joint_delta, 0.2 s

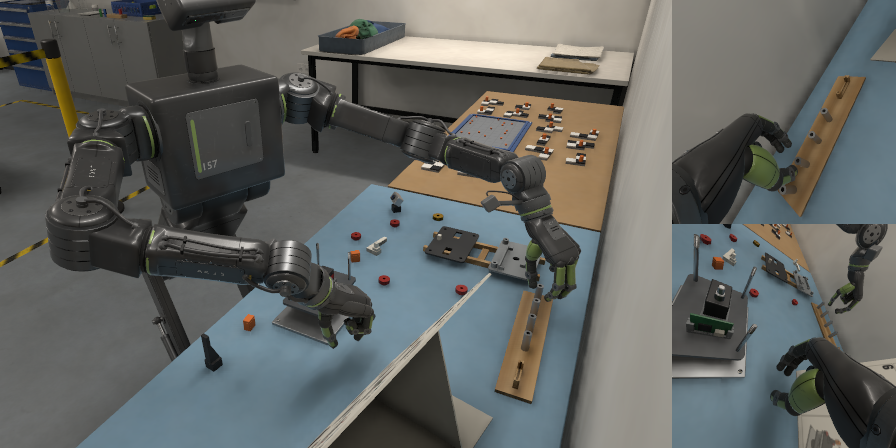R joints 86 27 -99 81 111 -48 -41, 515 -16 57, 0 0 -100, 11 99 0, 30, tips 15 25 125, 24 70 125, 7 70 126, -10 40 66, -21 39 60. L joints 66 41 -54 59 62 -60 5, 667 352 76, 0 -1 -100, -99 11 0, 27, tips 15 -26 125, 24 -68 125, 6 -68 125, -10 -40 66, -21 -39 59. Torso joints 379. Base. Camera 1047 -435 673, -69 53 -50, 61 79 -2

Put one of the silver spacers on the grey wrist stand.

R500500500500500500500501t500500500i500500500m500500500r500500500l500500499 L487506499519494506514501t500500500i500500500m500500500r500500500l500500500 B500500500
